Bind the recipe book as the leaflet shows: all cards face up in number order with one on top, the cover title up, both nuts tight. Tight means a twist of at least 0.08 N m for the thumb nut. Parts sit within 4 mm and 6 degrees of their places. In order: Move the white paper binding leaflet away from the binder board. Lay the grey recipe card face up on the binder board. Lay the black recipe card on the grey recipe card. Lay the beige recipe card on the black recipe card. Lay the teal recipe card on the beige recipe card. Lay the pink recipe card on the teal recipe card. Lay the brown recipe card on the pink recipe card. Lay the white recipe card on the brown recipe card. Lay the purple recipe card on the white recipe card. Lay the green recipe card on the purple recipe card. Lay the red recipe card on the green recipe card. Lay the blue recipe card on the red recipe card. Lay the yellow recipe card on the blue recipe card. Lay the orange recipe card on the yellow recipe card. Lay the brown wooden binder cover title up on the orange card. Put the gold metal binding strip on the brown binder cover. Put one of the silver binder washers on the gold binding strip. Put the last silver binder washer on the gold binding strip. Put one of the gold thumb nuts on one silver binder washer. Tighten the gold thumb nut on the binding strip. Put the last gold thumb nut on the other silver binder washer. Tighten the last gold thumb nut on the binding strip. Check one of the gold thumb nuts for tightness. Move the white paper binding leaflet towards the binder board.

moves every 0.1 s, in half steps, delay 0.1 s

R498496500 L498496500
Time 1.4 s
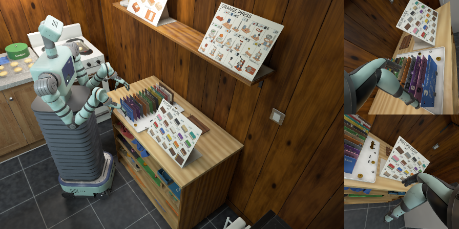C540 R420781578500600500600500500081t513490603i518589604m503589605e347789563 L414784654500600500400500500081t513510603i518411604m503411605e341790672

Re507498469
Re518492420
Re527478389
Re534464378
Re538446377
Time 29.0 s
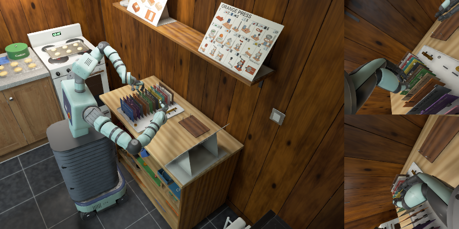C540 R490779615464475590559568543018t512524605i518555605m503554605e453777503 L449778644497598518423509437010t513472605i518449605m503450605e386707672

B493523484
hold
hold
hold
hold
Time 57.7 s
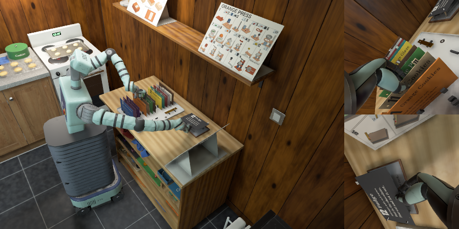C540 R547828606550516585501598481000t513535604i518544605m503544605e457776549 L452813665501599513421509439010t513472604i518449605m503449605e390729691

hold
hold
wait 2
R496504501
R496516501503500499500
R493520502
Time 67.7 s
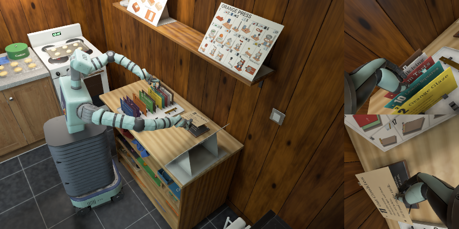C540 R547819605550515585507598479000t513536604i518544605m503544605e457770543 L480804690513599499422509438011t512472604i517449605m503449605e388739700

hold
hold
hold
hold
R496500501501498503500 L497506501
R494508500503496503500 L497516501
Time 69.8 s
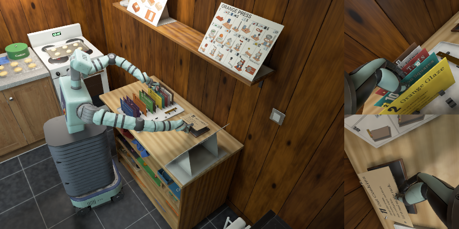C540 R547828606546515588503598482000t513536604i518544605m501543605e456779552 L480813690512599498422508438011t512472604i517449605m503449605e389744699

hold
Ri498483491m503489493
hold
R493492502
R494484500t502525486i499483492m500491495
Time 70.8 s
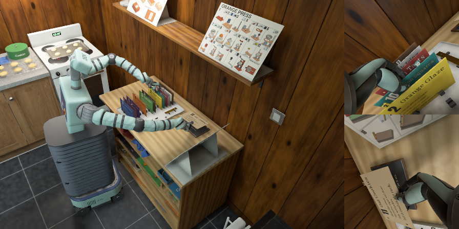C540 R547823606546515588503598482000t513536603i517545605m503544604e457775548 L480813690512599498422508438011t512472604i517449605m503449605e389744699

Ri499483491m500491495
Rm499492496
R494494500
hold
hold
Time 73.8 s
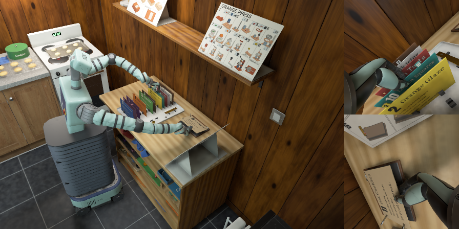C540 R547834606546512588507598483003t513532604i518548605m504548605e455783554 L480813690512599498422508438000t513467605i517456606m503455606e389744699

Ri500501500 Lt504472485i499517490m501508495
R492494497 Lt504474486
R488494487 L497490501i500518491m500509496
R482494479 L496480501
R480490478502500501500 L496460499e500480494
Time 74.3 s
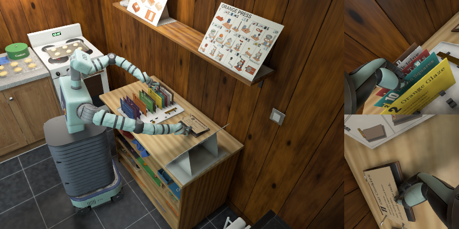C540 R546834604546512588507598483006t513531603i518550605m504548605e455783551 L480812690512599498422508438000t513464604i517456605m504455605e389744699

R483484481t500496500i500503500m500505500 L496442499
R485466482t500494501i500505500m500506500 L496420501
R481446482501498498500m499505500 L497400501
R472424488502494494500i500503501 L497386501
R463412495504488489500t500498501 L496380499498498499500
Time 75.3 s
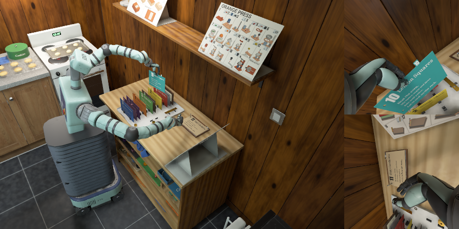C540 R525803605522494597534594498018t513524605i518555606m504555605e450767519 L479767685513598484425499434000t513464603i517456605m503456605e383724697

R409426552518452457500 L489484454450486497500
R409426552518454457500 L490488452448486496500
R411428551518454457500 L488488451448484498500t502476487i499519490m501509495
R420434545516458461500 L488490451449484499500
R433444538513466469500 L489492449450484497500
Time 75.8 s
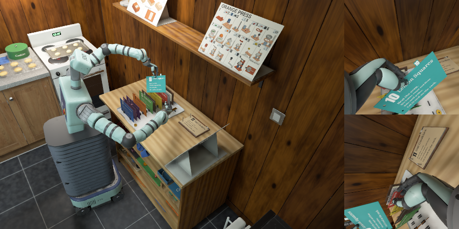C540 R500783618476480595561573531018t513524605i518555606m504555605e446775513 L478763670521580444435469431000t513464603i517456605m504456605e381724700

R450458527510476478500 L489490454455486496500
R466472517507484486500 L490492462460490498500
R484486509505490493500 L492494474471492498500
R494492504 L493494483481494500500
L495496490
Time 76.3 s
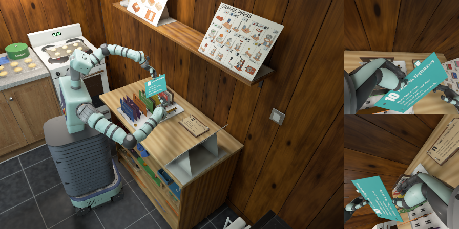C540 R490776623457479588565561546018t513524605i518555606m504555605e446780516 L476761659530556423441447439000t513464603i518456605m505455605e379727704

hold
L496498501
hold
L496498501498500499500
hold
hold
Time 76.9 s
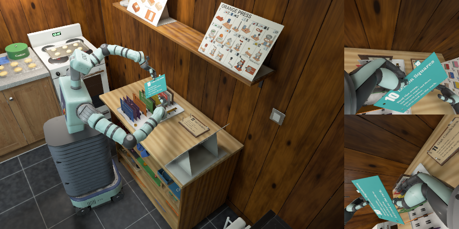C540 R490776623457479588565561546018t513524605i518555606m504555605e447780516 L476761658531554421442445440000t513464603i518456605m505455605e379727705

hold
hold
R498498499
R500500500
hold
L497496501
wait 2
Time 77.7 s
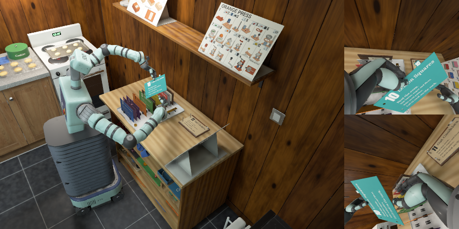C540 R490776623457479588565561546018t513524605i518555606m504555605e447780516 L476761658531553421442445440000t513464603i518456605m505455605e379728705

R490490511498502499500
R484486522496504501500t500503500i500497500m500498501
R478484530494504500500t500505499i500497499m500499500
R477482534496502501500t501512497i500492498m500497499
R481486529497502501500t500503499i500498499m500499499
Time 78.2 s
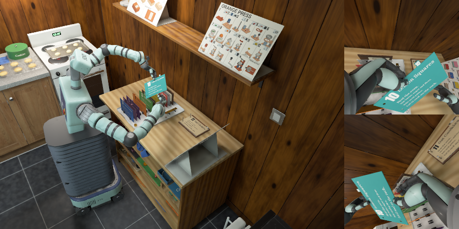C540 R487774628459482589566562543013t513527604i518552605m504554605e448776517 L476761658531553421442445440000t513464603i518456605m505455605e379728705

R486492521t499500500i500499500m500497500
Rt499500501i500498501m500496501
R497496503t499501501i500498501 L496496501
Ri500497500m500495500 Lt503477488m500510494
R496496501t500503500i500495500m500495500
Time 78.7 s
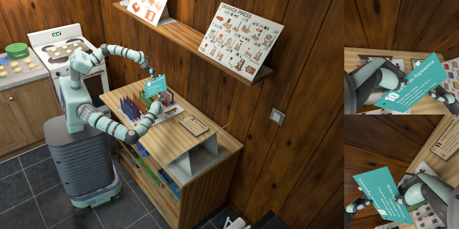C540 R485773632460482590565563542005t513531604i518548605m504549606e449774519 L476761658531553421442445440000t513464603i518456605m505455605e379728705

Rt500504500i500495500m500495500
Rt500504500i500495500m500495500
Rt500504499i500497499m500498499
Rt502515494i499491496m500496497
Rt503525487i498485492m500493495
Rt504527485i498482491m500491495 Lt501482491i498514493m497509495
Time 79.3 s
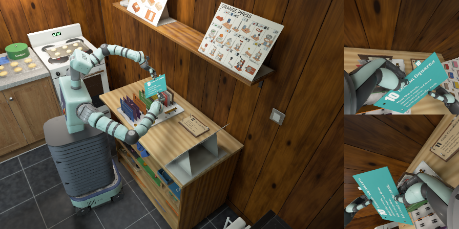C540 R485773632460482590565563542000t513533605i518544606m504544606e449774519 L476761658531553421442445440000t514464604i518456605m507456605e378727705

Rt504527486i498481490m501490495 Lt500494498i499505498m499503499
Lt500501500i499499500m501500500
Li499498500m502499500
Lt500501500i500498500m501498500
Lt500502500i500498500m501497500
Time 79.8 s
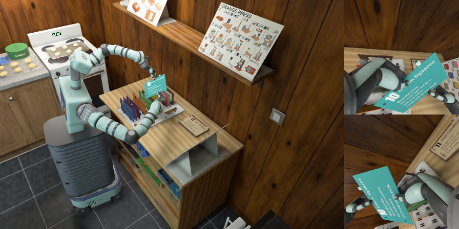C540 R485773632460482590565563542000t513535604i517544605m506544605e449774519 L476761658531553421442445440000t514467604i518455605m507455605e378727705

Lt500504500i500495500m500496500
Lm500498500
Lm499498500
Lt499502500i499498500m498499500
R498496499 Lm497499500
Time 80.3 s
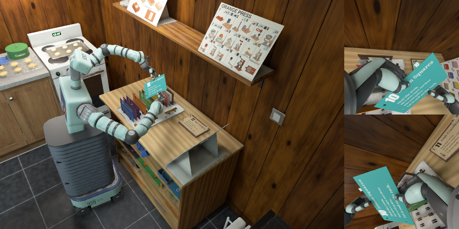C540 R485773632460482590565563542000t513535604i517544605m506544605e449774519 L476761658531553421442445440008t514470604i519450605m508450605e378727705

R500498494 L494494506
R505502487500502500500 L491490514503500499500t499501500m498499500
R519508477498506506500 L483486517506502500500
R535516468496512511500e496492488 L474486518510504502500m499500500
R554528458493522519500 L462494510519508505500e483476500
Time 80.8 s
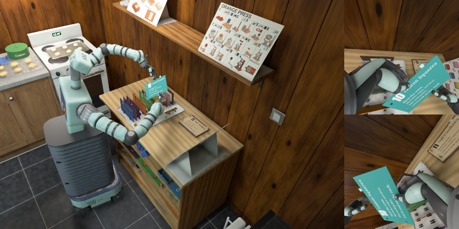C540 R488774629462482591565565540000t513535604i517544605m506544605e449774517 L475760660530555422441446439010t513472604i518449605m504449605e377727706

R568538452490530526500 L453504500531510507500e486468493
R580544450488534532500 L442516483543514511500e491464484
R586550450487538536500 L436528471552518515500
R588552451487542536500 L434536465557518514500
R590550452485542535500 L433538463557518514500
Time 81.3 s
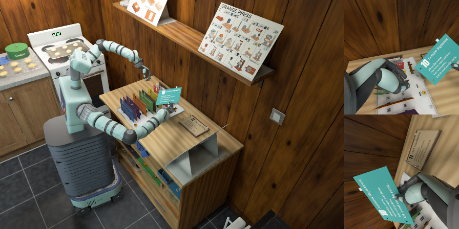C540 R509786616492485599553583517000t513535604i517544605m506544605e448769515 L461764659517580442438463431010t512472604i518449605m504449605e372717704

R591548454485542537500 L431538460557520514500
R590548458485542537500 L430540460558520515500
R584550462486540533500 L431542460556518516500
R577550468487538531500 L433542461554518515500
R561552484489530526500m498489494 L438548465550516514500
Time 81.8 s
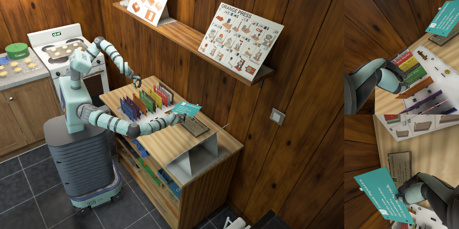C540 R535802604532502595523597491000t513535604i517544605m506544605e453765525 L443776650499599489428492431010t512472604i518449605m504449605e375706688

R544554503491522518500 L448556473541514511500
R524552517494514511500 L462566482530510506500
R508544524497508503500t504527485i499481490m502493496 L474570489519506505500
R499532521 L485568495509504503500
R495520515 L492560497
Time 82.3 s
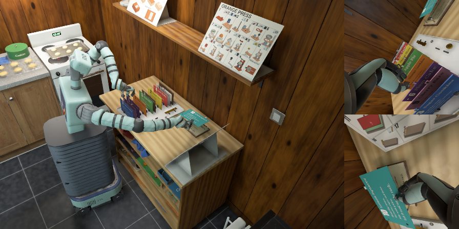C540 R547817604546513588506598482000t513535604i517544605m502543605e457772543 L431793644491597525421508440010t512472604i518449605m504449605e384705668

R495506509 L496544499
R494498504 L498526499
L497510501
hold
L496498501
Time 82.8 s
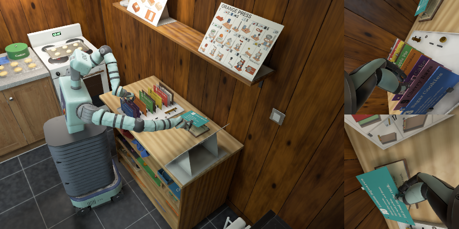C540 R547821606547513587506598482000t513535604i518544605m503544605e457774546 L430804644491596526420508441010t512472604i518449605m504449605e389711665

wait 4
L497496501
L499496502
R494494500
Rt503526486m501491496
R496494501
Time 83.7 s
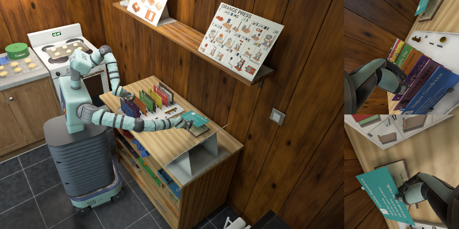C540 R547820606547513587506598482000t513535604i518544605m503544605e457774545 L431804644491596526420508441010t512472604i518449605m504449605e389711665

hold
hold
R493500502499502502500 L496506499
R492508504501504503500 L497516497
R494514504502506501500 L497526497
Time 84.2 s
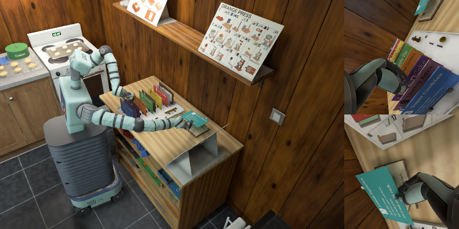C540 R547821606547514587505598481000t513535604i518544605m503544605e457774546 L430805644491596526420508441010t512472604i518449605m504449605e389712665

R494518504502506501500 L496532499
R493520502 L496528501
R494516500 L497518501
R493510502
R494506500
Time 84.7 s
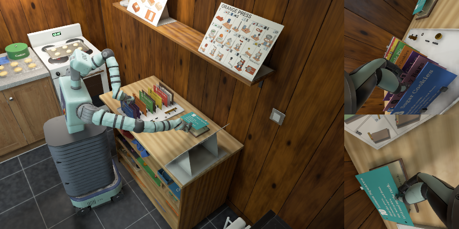C540 R547827606550513585504598483000t513535604i518544605m503544605e456777547 L431813643491596526420508441010t512472604i518449605m504449605e393717663

hold
hold
hold
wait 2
R495486502
R496476501
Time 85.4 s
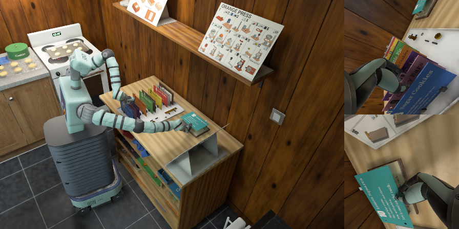C540 R547828606550513585504598483000t513535604i518544605m503544605e456778548 L430813643491596526420508441010t512472604i518449605m504449605e393717663

R496472501
R494472500
R494480500500500500500t502526486m501491495
hold
hold
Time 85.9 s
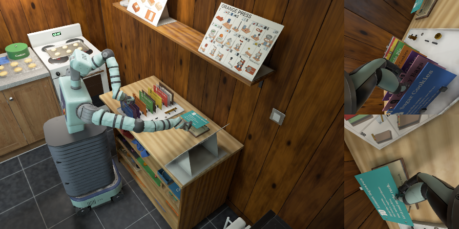C540 R546823606550514585503598482000t513535604i518544605m503544605e457775545 L430813643491596526420508441010t512472604i518449605m504449605e393717663

hold
hold
R496496501497500501500
R496498501495498502500
R496504501495498502500
R496508501495498502500
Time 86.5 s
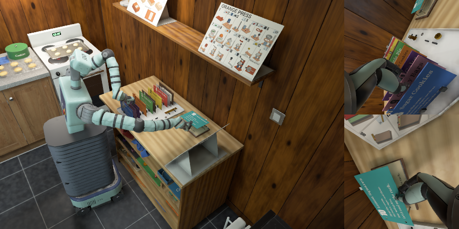C540 R547824606549516585502598481000t513535604i518544605m503544605e457775547 L430813643491596526420508441010t512472604i518449605m504449605e393717663

R496510501
R496510501
R496508501498500499500
R496504501
R494500500
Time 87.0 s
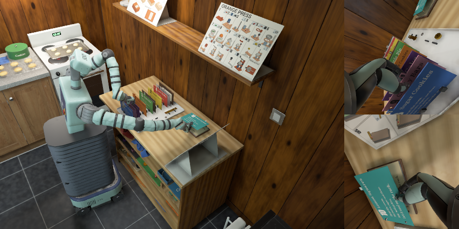C540 R547828606548519586501598478000t513535604i518544605m503544605e457777551 L430813643491596526420508441010t512472604i518449605m504449605e393717663

hold
hold
hold
hold
R493504502503500499500
R493516502
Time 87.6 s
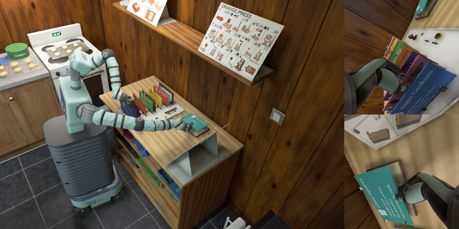C540 R547828606548519585501597478000t513535604i518544605m503544605e456777551 L430813643491596526420508441010t512472604i518449605m504449605e393717663

R494520500503500499500
R494518500t501520491i499486494m501493496 Lt500499500i500502500m500503500
R492510499t500507497i500495498m500497498 Lt500496500i500504500m500505500
Rt500499500i501500500m500501500 Li500504500m500505500
R494494500501500498500t500499500i502501500 Li500505500m500505500
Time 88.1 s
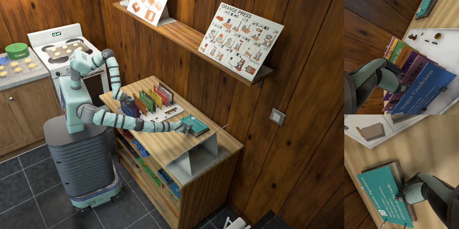C540 R547834606548517586502598480000t512535604i515545605m504544605e455782555 L431813643491596526420508441008t513471604i518451605m504452605e393717663

Rt500499500i500502500m500502500 Lt500497500i500505500m500505500
Rt500498500i500502500m500503500 Lt500497501i500505500m500502500
Rt500496499i500503499m500505500 Lm500500499
Ri500503499 Lt501496498i500504498m500503498
Rt500498500 Lt502485493i499511495m500507496
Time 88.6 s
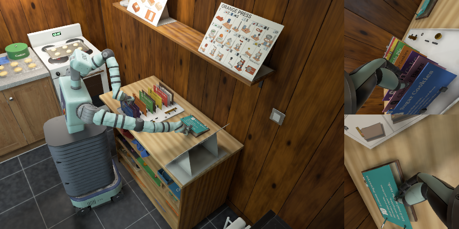C540 R547834606548516586503598480003t513532604i518548606m503546605e455782555 L431813643491596526420508441000t513468605i518456606m504455606e393717663

Ri500501500m500505501 Lt503476487i498517491m501511495
R492496497 Lt503474486i498519490m501511494
R487494489 L496490499
R482494479m500504501 L496480499
R482490479m500501501 L496460499
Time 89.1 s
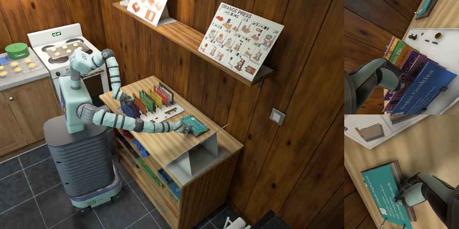C540 R546834605548517586503598480008t513530604i517550605m503551605e455781551 L430812643491596526420508441000t513465604i518457605m507457605e393716663

R483484481t500497500i500503500m500503500e501484467 L496442501
R483462483t500495500i500504500 L497420503
R479442482500498500500i500504500 L499400504
R471424487502492494500 L497386501e451450525
R463410497505486487500 L500382500498498499500
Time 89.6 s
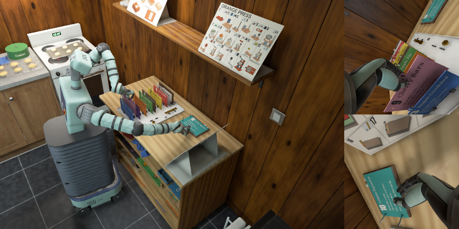C540 R542827600548516586503598480015t513526604i518553605m503554606e456774537 L430795643491596525420508441000t513465604i518457605m507457605e384705666

R447408511509476480500t500499500 L511390506494496500500
R433412527513466471500 L524406511485496499500
R422420540515460463500 L543430516475492499500
R415426546517454459500 L560450522465488498500t504475486m497511494
R415430548518452457500 L575466529456486497500
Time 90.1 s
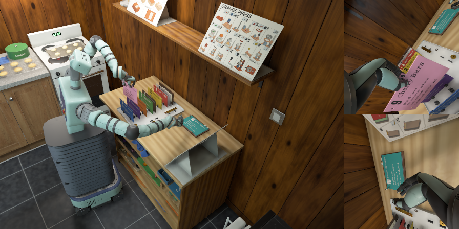C540 R526804604528499596528596492017t512524604i518554605m503554606e451765519 L436768644491599513422501437000t513465604i518457605m507457605e373698675

R412428549518452456500 L582478532453486496500
R412426549520452456500 L585482531451486495500
R413428547519452458500 L585482531449484494500
R420434544518456462500 L585484531448484496500m499510495
R433442538517462466500 L583486528449484494500
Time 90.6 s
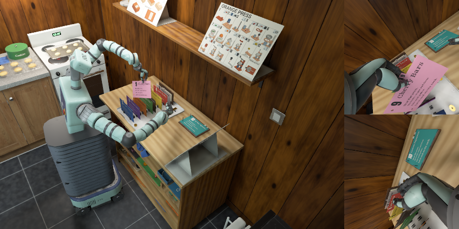C540 R502785617481482597559576526018t512524604i518554605m503554606e446774513 L459761651494595468432473432000t513465603i518457605m505457605e380711687

R452458527513472475500 L574488525455486494500
R469472516508482484500 L563490521461488496500m502508496
R483484507 L544492514472490496500
R491492501 L525496507482492496500
L510496502491496497500
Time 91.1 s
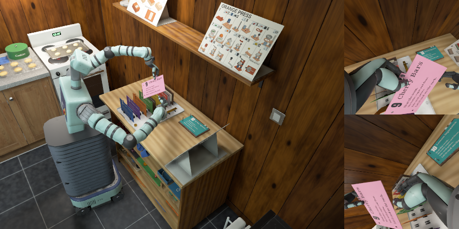C540 R490776623457480588565561546018t512524604i518554605m503554606e446780516 L479758656502575434438449440000t514465603i518457605m503457605e390725687

hold
L496498501t503475487m500509495
hold
hold
hold
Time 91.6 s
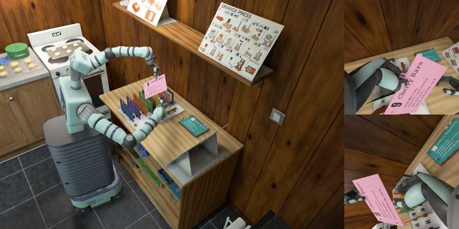C540 R489776623457480588565561546018t512524604i518554605m503554606e446780516 L481757657504573431439447441000t514465603i518457605m503457605e391726687

hold
hold
R497498501 L494496500
hold
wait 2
R493492512497496501500
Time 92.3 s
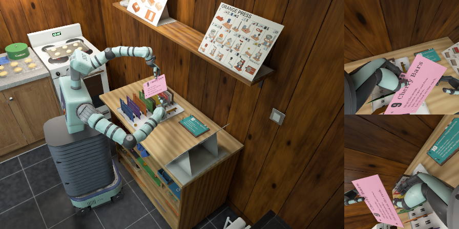C540 R490776623457480588565561546018t512524604i518554605m503554606e446780516 L480757656504573431439447441000t514465603i518457605m503457605e391726687

R489488524494494504500t500502500i500498500m500497499
R483486534494494506500t500503500m500498500 Lt502475487
R480484537494496506500t501512497i500493498m500495498e517476523
R483486530497498503500t500501500i500499500m500500501e513482517
R487490519t501507498i500495499m500497499
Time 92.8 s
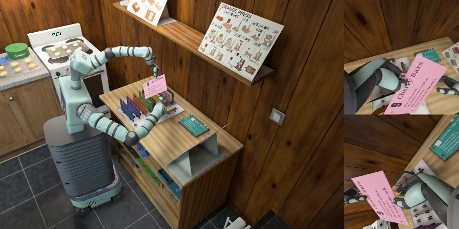C540 R487774629454481587560565546012t513528604i518552605m503552605e450776520 L480757656504573431439447441000t513465603i518457605m503457605e391726687

Rt500496502i500502501m500499501
Rt500500501i500498501m500495500
Rt500500502i500498501 L496498501
Rt500503500i500496500m500495500
Rt500504500i500494500m500495500
